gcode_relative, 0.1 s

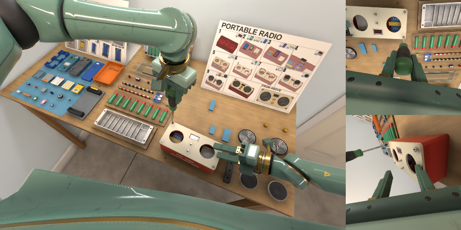R 320 -109 104, 27 87 -42, -13 -40 -91, 49. L 417 64 240, 0 1 -100, 47 88 1, 29. Base. Camera 107 12 640, 52 9 -85, 17 -99 0

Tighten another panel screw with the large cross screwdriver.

T1 G91 G1 X0.0 Y0.0 Z0.0 A0.0 B0.0 C0.0 S50.5
T2 G91 G1 X0.0 Y-0.2 Z1.0 A0.2 B0.0 C-9.2 S19.4
